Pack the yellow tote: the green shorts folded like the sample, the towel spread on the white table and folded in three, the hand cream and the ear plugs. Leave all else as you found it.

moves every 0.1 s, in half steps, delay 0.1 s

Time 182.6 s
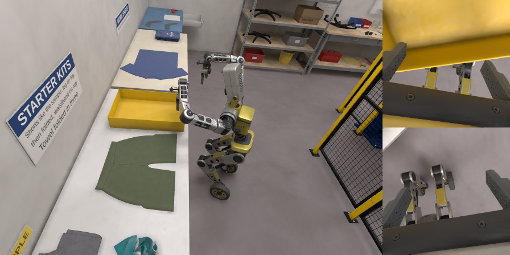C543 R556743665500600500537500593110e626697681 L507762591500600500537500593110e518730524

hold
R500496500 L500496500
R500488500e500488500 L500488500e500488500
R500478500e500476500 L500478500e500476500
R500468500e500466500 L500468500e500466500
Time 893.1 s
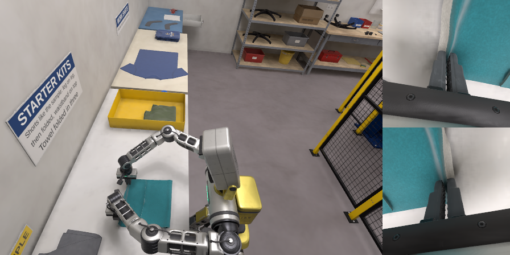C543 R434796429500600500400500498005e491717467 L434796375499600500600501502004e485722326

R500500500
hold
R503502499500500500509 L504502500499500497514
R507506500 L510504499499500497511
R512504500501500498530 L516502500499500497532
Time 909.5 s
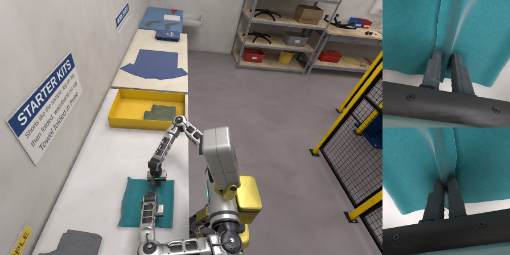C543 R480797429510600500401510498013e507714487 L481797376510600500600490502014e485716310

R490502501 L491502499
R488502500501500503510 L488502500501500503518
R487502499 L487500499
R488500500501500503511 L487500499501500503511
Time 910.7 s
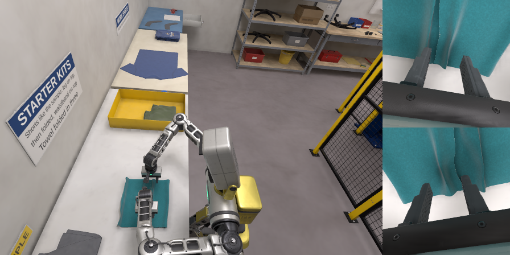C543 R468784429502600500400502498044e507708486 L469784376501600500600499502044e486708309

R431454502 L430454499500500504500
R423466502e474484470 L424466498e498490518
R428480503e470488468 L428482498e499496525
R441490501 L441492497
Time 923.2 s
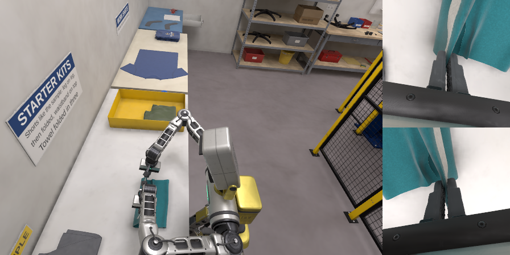C543 R464774429477597500403477498006e513705491 L465774375477597499597523502005e488697308

R535534500501500510500 L535534500501500510500
R533534499500500507500 L533534499499500509500
R533534499499500506500 L533534499500500507500
R532532498499500506500 L531534500500500507500
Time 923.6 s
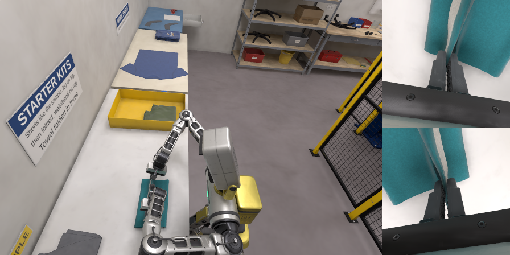C543 R472781429471596500404471498006e516709493 L472781375470595499595530502005e487700310

R531530500500500507500 L529530499500500507500
R528530501 L526528500e497508517
R523526500501500503500e502506504 L523526500500500504500
R519520500501500503500 L521520501
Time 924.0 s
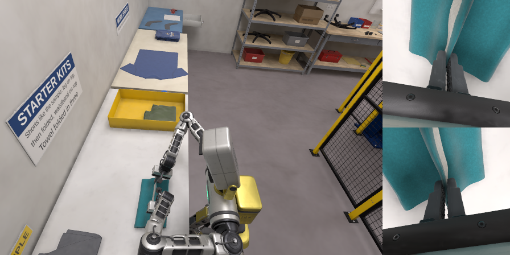C543 R478788429467594499406467498006e517712495 L479788375467594500594533502005e486702313

R510510499 L513512498
R504504500
hold
hold
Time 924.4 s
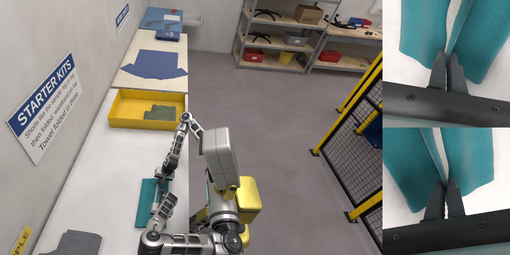C543 R480790429466594500406466498006e517712495 L481790375466594499594534502005e486703314

hold
R506506501 L506504501
R513512501 L513510501
R516514500 L516512500
R516510500500500500509 L514510499502500501514
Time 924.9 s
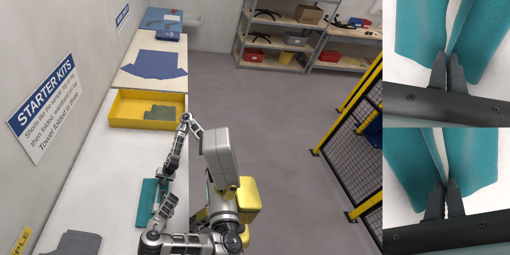C543 R482792430466594500406466498006e518714495 L483791375466594499594534502005e486704315

R514506499 L514506499501500498510
R514502499500500496516 L514502499500500496511
R514498499501500491500 L514498499500500493500
R517494499498500487512 L516496500500500488516
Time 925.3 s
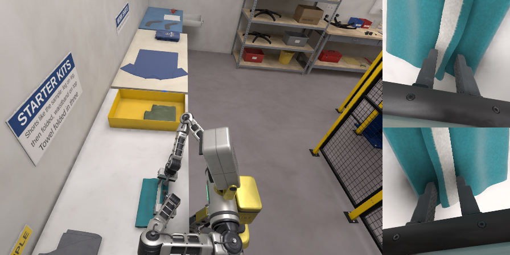C543 R485792430469595500405469498030e518714495 L486792375468595500595532502030e486705315

R520490498499500483500 L519490500499500483500
R521484501501500479508 L521484501499500478508
R518474502500500477500 L519474500500500477500
R514464499500500474500 L514464499501500475500
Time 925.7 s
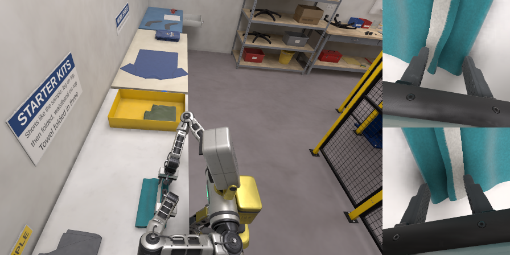C543 R489789430483599500402483498050e519711495 L490789375483598500598517502050e486704311

R507456500500500474500 L507456500500500474500
R497454501500500474500 L497452501500500474500
R484462500500500474500 L483460501500500474500
R475472499500500477500 L474472500500500477500e502500489
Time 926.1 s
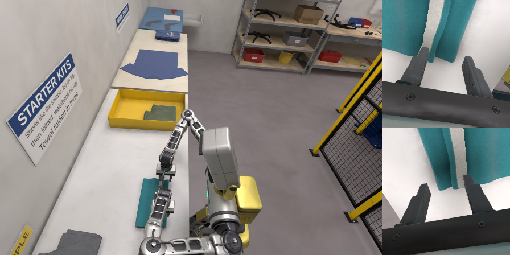C543 R489780430502600500400502498050e517707494 L490779375502600500600498502050e487702306

R479486499 L479488499501500487500
R493496500500500496500
hold
R500500500
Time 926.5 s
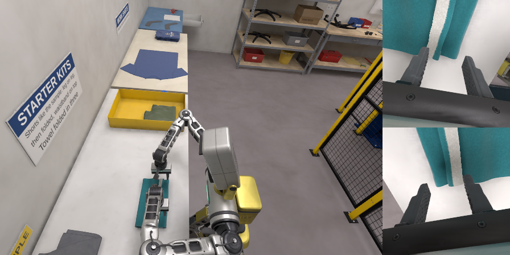C543 R487778430508600500400508498050e514706492 L487778375508600501600492502050e487702306

R497504498499500497500 L498504503499500497500
R483516485499500486500e466494475 L486518515498500485500
R473532472501500472500 L473534528497500470500
R476544467501500468500 L476544532499500467500
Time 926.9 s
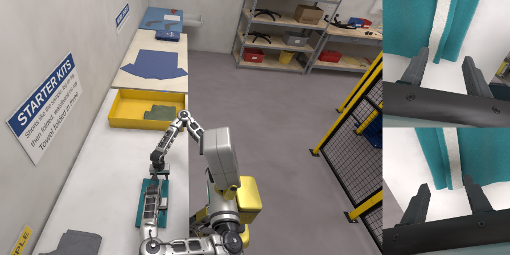C543 R484781427519598500402519498050e507705486 L484781378519598500598481502050e486708310

R487546471499500471500 L488546528499500471500
R499540483498502480500 L500542516500500481500
R505534491499502490500 L505536508501500491500
R514526497 L512526503
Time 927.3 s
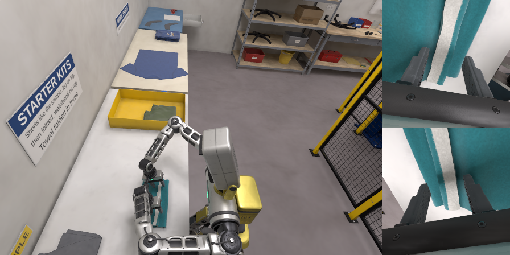C543 R482790422534594500406534498050e500711479 L483790382534594500594466502050e485718316

R519516500 L521516501500500500500
R523508500 L524508499
R526504500 L526504500e499490497
R529500499e508494510 L528500501e497490498
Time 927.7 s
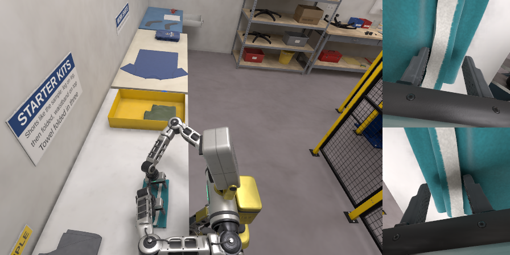C543 R487792422534594500406534498050e501712480 L488793382534594500594466502050e485718316

R528498501501500503500 L528498501501500503500
R528496501500500504500 L526496500500500504500
R528496501500500504500 L527496498500500504500
R528494501500500504500 L528494501500500504500
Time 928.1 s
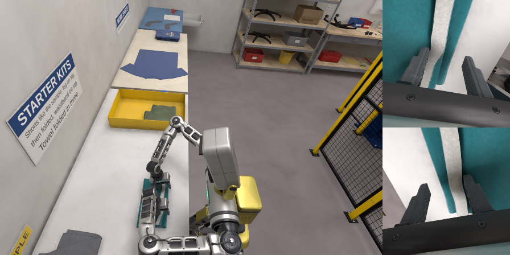C543 R493792422531595500405531498050e503711483 L494792382532595500595468502050e485717315

R529492499501500505500 L528492501501500505500
R529492499500500507500 L529492499500500507500
R528494501500500507500 L529494499500500507500
R526494500499500509500 L528494501499500509500
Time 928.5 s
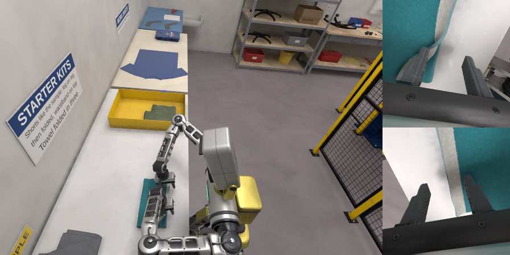C543 R499790422527596500404527498050e506710486 L500790382527596500596473502050e485714314

R523492500500500512495 L523490500500500512495
R516484500501500514500 L516484500501500514500
R504476500501500517490 L504476500501500517490e504462509
R484468500500500519500 L486468501500500519500
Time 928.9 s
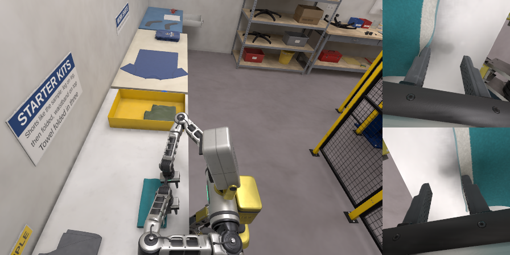C543 R503787423516599500401516498035e510708489 L503787383516599500599484502035e485708315

R465466500500500519485 L465466500500500519485
R441474501500500519500e503480499 L439474500500500519500
R429486501500500519500e495484492 L429486501500500519500
R452496501500498512500 L452496499499500513500
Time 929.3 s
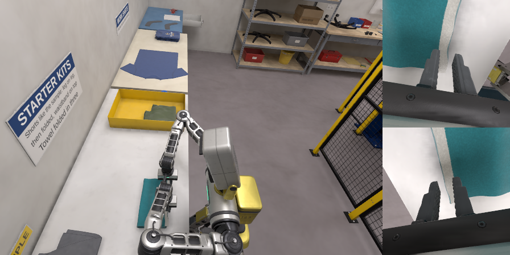C543 R492782422502600500400502498020e510705489 L492782382502600500600498502020e486702315

R484500500 L482498498
R498500499501500503500
hold
R500500500500500500500
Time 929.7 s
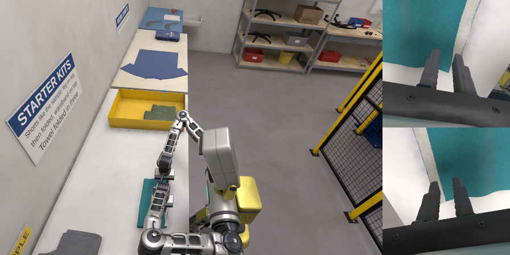C543 R489781422499600500400499498020e510704488 L490781382500600499600500502020e486702315

hold
hold
R481516500500500500488 L483518501501500498488
R465534500501500498480 L464536501501500498480
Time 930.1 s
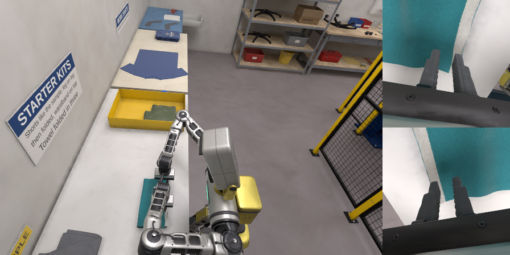C543 R488782422499600500400499498018e509705488 L489783382500600500600500502006e486703315

R465546500 L464546501
R477548500 L477548500
R488542500 L488542500e496522510
R495534501 L493536500e498514511
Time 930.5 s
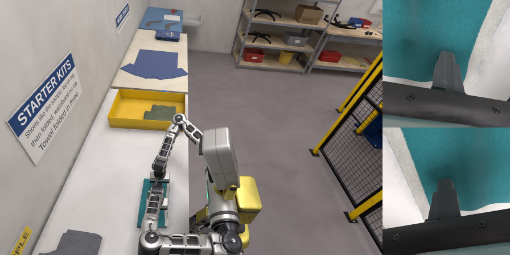C543 R483792422501600500400501498000e505709485 L483792382501600500600499502000e485709316

R497526501 L497526501
R500522500 L500520500
R500514500 L500514500
R500512500 L500512500
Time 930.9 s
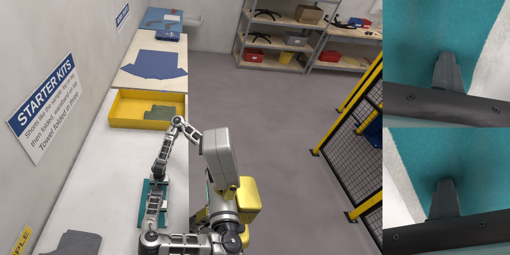C543 R482797422500600500400500498000e504712484 L483797382500600500600500502000e485712317

L500508500
hold
hold
B495500500
B483500500
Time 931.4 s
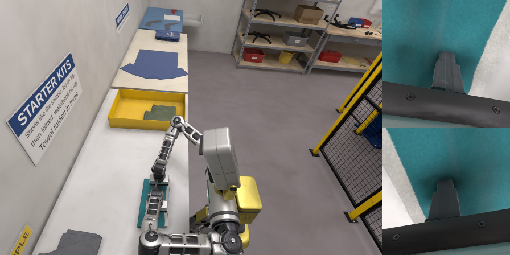C543 R482797422500600500400500498000e504712484 L483797382500600500600500502000e485712317

R504504500 B467500500
B455500500
B450500500
B454500500
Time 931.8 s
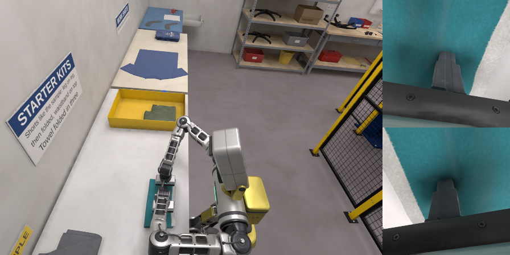C543 R497797422500600500400500498000e521712484 L497797383500600500600500502000e502712317

B466500500
B484500500
hold
hold
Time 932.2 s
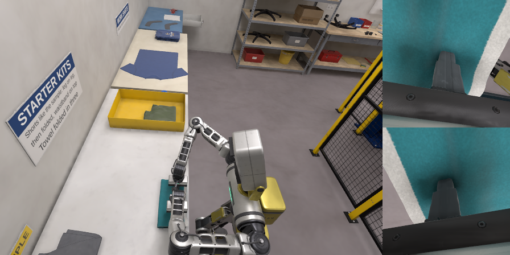C543 R509797423499600500400499498000e531712484 L510797383500600500600500502000e512712318

hold
hold
hold
R500500500 L500500500
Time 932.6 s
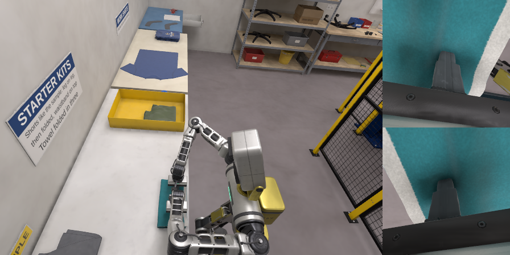C543 R509797423500600500400500498000e530712484 L509797383500600500600500502000e511712318

B492500500
B479500500
L503502499 B466500500
R506502501 B463500500
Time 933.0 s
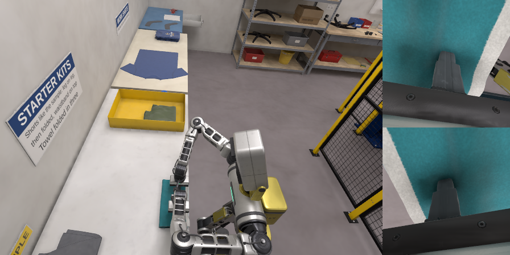C543 R516797423500600500400500498000e538712485 L517797383500600500600500502000e519712318

B472500500
hold
hold
hold
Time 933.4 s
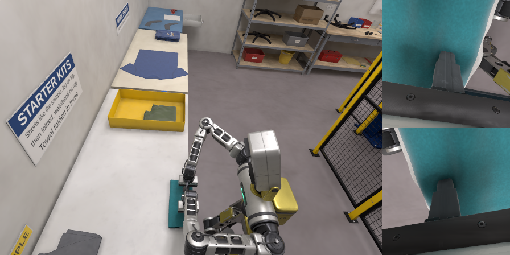C543 R524797423500600500400500498000e545712485 L524797383500600500600500502000e526712318

R500502500
hold
hold
hold
R500500500 L500500500
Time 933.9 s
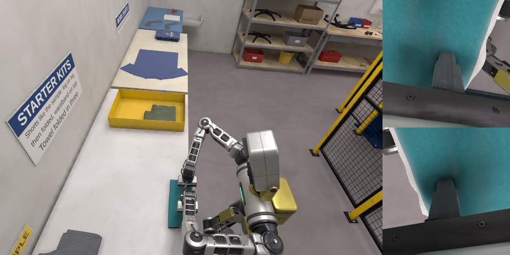C543 R523797423500600500400500498000e545712485 L524797383500600500600500502000e526712318

hold
hold
R500504500 L500482500
L500462500500500500520
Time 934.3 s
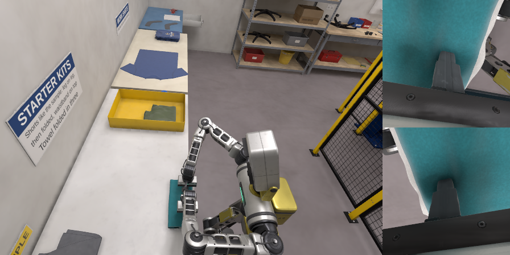C543 R523797423500600500400500498000e545712485 L524795384500600500600500502000e526711318

R500504500 L500444500
L500440500
R500504500 L500460500
L500486500
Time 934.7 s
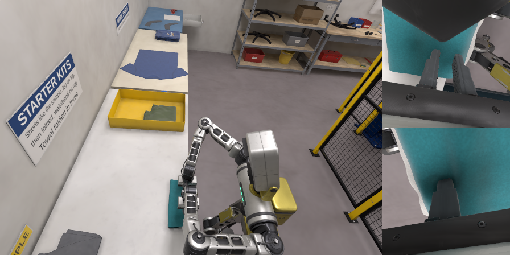C543 R523797423500600500400500498000e545712485 L524785384500600500600500502020e527705316

hold
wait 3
L497502501
hold
hold
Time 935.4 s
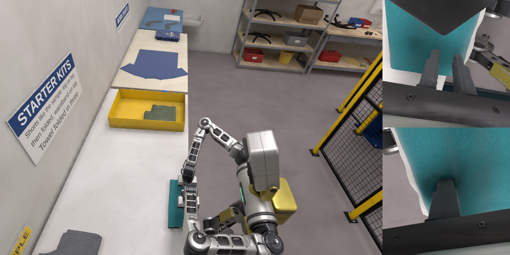C543 R523797423500600500400500498000e545712485 L524785384500600500600500502020e527706316

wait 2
R497504501 B499500500
R495504501 B498500500
R493502500 B496500500
R488504500 B495500500
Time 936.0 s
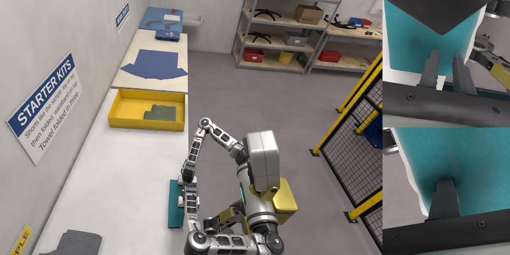C543 R523797423500600500400500498000e545712485 L525785384500600500600500502020e527706316

R486504501 B494500500
R486504501 B493500500
R483504501 B492500500
R481502500 B491500500
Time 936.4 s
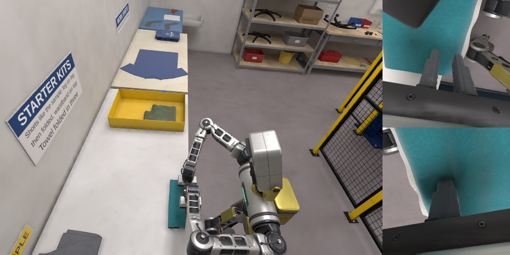C543 R523797423500600500400500498000e548712484 L528785384500600500600500502020e530706316

R478504501 B490500500
R476504501 B488500500
R474502500 B487500500
R472504499 B487500500
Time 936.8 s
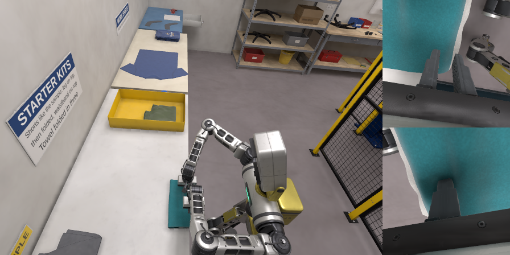C543 R523797423500600500400500498000e551712482 L532785384500600500600500502020e535706316

R472504499 B486500500
R469504500 B485500500
R469504500 B485500500
R469504500 B485500500
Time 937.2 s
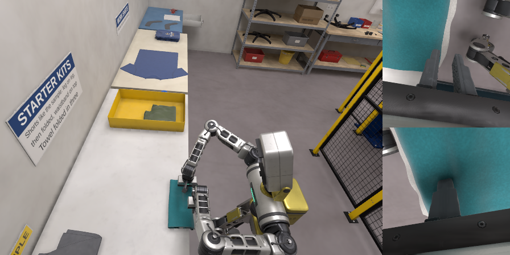C543 R523797423500600500400500498000e555713480 L539785384500600500600500502020e541705316

R467504501 B484500500
R465502500e485498482 B483500500
R465504500 B483500500
R465504500 B483500500
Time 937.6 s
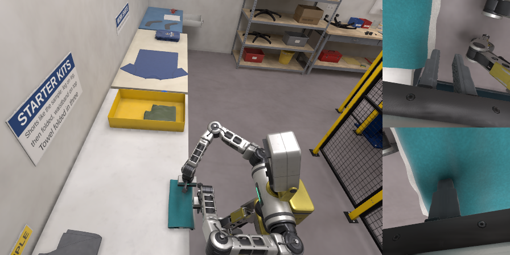C543 R523797423500600500400500498000e560713477 L546785384500600500600500502020e549705316

R465504500 B483500500
R465504500 B482500500
R465504500 B482500500
R467504501 B483500500
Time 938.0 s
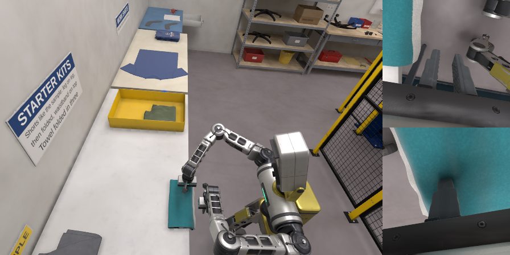C543 R523797423500600500400500498000e565714474 L553785384500600500600500502020e556705316

R467504501 B484500500
R468504499 B484500500
R469504500 B484500500
R469504500 B484500500
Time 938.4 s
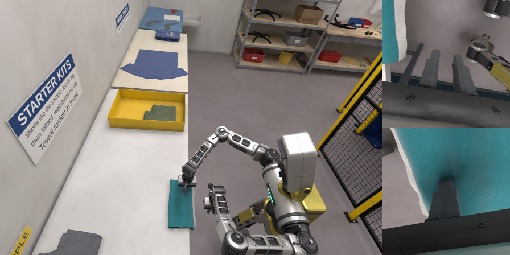C543 R523797423500600500400500498000e570715471 L560785384500600500600500502020e563705317

R469504500 B485500500
R472504499 B486500500
R474504500e489502479 B487500500
R477504500 B487500501
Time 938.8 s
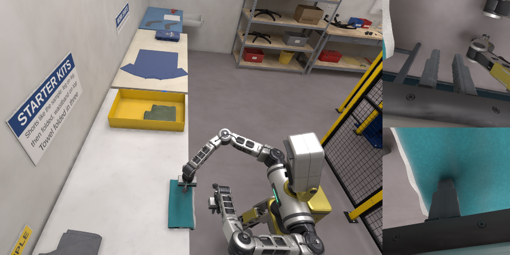C543 R523797423500600500400500498000e574716467 L566785384500600500600500502020e569706317

R478504501 B488500501
R479504499 B489500500
R482504498 B490500499
R484504500 B491500500
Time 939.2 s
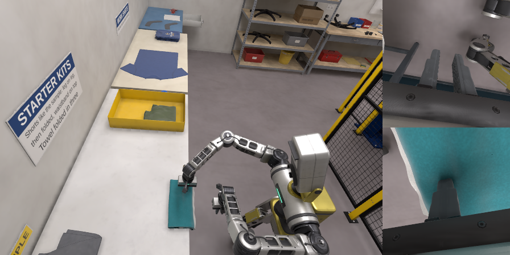C543 R523797423500600500400500498000e577717464 L571785384500600500600500502020e574706317

R486504501 B493500500
R488504500 B494500500
R491504499 B495500500
R493504500 B496500500
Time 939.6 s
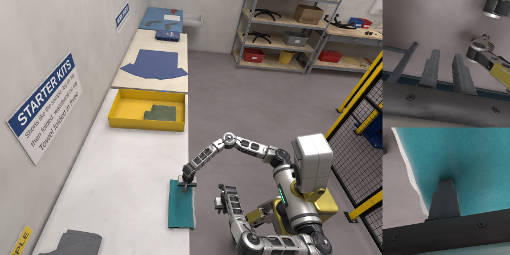C543 R523797423500600500400500498000e579718462 L574785384500600500600500502020e577706317

R496504500 B497500500
hold
R500504500
hold
hold
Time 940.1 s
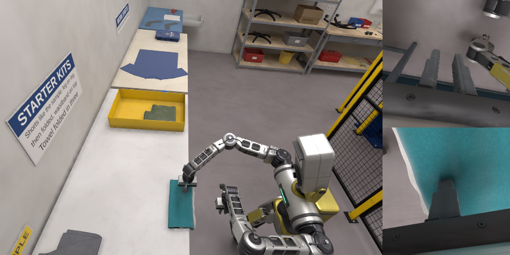C543 R523797423500600500400500498000e580718462 L575785385500600500600500502020e578706317

R500500500 L493502500499500509504
L486504501501500517508
L484506500501500522500
L482506498500500523506
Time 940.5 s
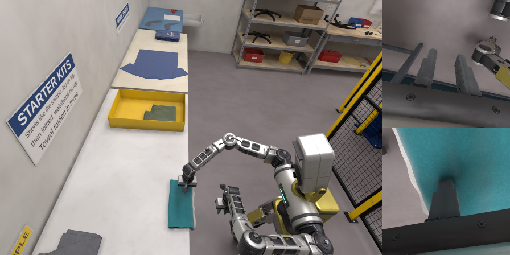C543 R523797423500600500400500498000e580718462 L572785384490599500599510502028e578704317

L481508500499500528500
L478508501500500531506
L477510500500500531500
L475510499499500532507
